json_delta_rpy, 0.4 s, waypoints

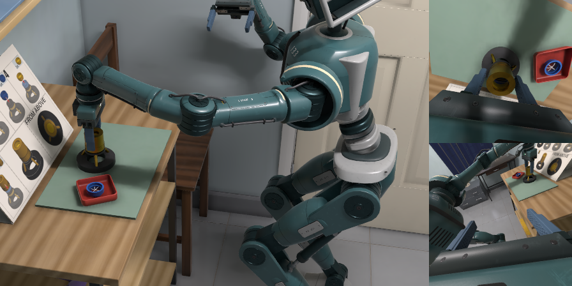R 362 -96 223, -8 92 -38, 99 4 -11, 110. L 571 415 84, 0 0 -100, -23 97 0, 60. Base. Camera -174 1726 1090, 25 -79 -56, -95 -31 2

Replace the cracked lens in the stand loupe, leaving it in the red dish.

{"right": {"position": {"x": 0.0, "y": 0.0, "z": -0.1}}, "left": {"position": {"x": 0.0, "y": 0.1, "z": 2.6}, "rotation": {"roll": 0.0, "pitch": 0.0, "yaw": 40.8}}}
